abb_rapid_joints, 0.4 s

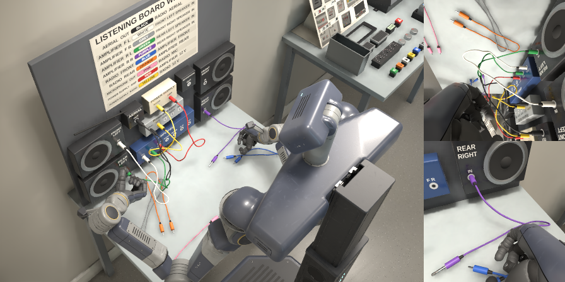R joints 74 -23 -53 118 2 -68 24, 426 -185 81, 23 51 -83, 76 -62 -17, 12, tips 17 28 106, 18 66 107, 6 43 74, -10 41 66, -22 39 60. L joints 62 40 -29 95 90 -104 153, 490 274 329, 67 -73 13, 21 35 91, 12, tips 18 -28 106, 18 -67 108, 7 -44 74, -10 -40 66, -21 -39 59. Torso joints 571. Base. Camera -272 718 1571, 42 -45 -79, -71 -70 2
T_ROB_R: MoveAbsJ [73.7,-22.7,-52.9,117.9,2.1,-68.4,23.9], vmax, fine, tool0;
T_ROB_R: g_MoveTo 12.1;
T_ROB_R: Set_thumb [17.2,27.6,106.3];
T_ROB_R: Set_index [17.5,66.2,107.3];
T_ROB_R: Set_middle [6.4,43.2,74.4];
T_ROB_R: Set_ring [-9.7,40.6,66.1];
T_ROB_R: Set_little [-21.7,39.3,59.5];
T_ROB_L: MoveAbsJ [61.8,40.4,-29.0,94.9,90.4,-103.7,152.6], vmax, fine, tool0;
T_ROB_L: g_MoveTo 12.4;
T_ROB_L: Set_thumb [17.7,-27.7,106.1];
T_ROB_L: Set_index [17.7,-66.7,107.9];
T_ROB_L: Set_middle [6.6,-43.6,74.1];
T_ROB_L: Set_ring [-9.6,-39.9,65.7];
T_ROB_L: Set_little [-21.2,-38.8,59.3];
Set_torso [570.5];
Set_base [0.0,0.0,0.0];

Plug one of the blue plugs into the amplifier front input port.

T_ROB_R: MoveAbsJ [69.4,-25.8,-47.3,114.2,2.3,-58.6,16.9], vmax, fine, tool0;
T_ROB_R: g_MoveTo 12.2;
T_ROB_R: Set_thumb [17.1,27.0,106.5];
T_ROB_R: Set_index [17.5,66.1,107.3];
T_ROB_R: Set_middle [6.4,43.9,73.7];
T_ROB_R: Set_ring [-9.7,40.7,66.2];
T_ROB_R: Set_little [-21.4,39.5,59.0];
T_ROB_L: g_MoveTo 12.1;
T_ROB_L: Set_thumb [17.6,-28.1,106.0];
T_ROB_L: Set_index [18.0,-66.8,107.1];
T_ROB_L: Set_middle [6.7,-43.6,74.2];
T_ROB_L: Set_ring [-9.6,-39.8,65.6];
T_ROB_L: Set_little [-21.0,-38.7,59.3];
